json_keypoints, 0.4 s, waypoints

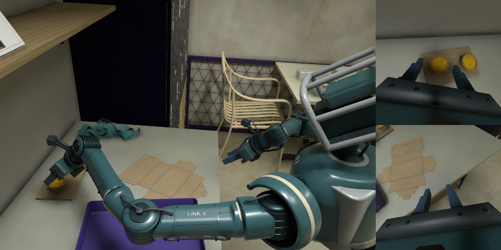R 397 34 83, 65 30 -70, 42 -91 0, 38. L 639 572 81, 58 34 -74, 51 -86 0, 73. Base. Camera -232 721 735, 69 -53 -49, -59 -80 4
{"right": {"points": [319.1, -2.0, 167.2, 384.9, 60.0, 83.1, 409.2, 7.0, 83.3]}, "left": {"points": [569.3, 531.1, 169.2, 662.8, 532.0, 80.8, 615.6, 612.2, 80.6]}, "base": [0.0, 0.0, 0.000]}

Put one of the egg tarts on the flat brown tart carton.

{"right": {"points": [319.1, -2.2, 167.5, 384.9, 59.8, 83.4, 409.2, 6.7, 83.5]}, "left": {"points": [589.5, 535.1, 136.8, 682.5, 537.3, 49.2, 639.1, 613.5, 49.0]}, "base": [-0.2, 0.0, 0.000]}
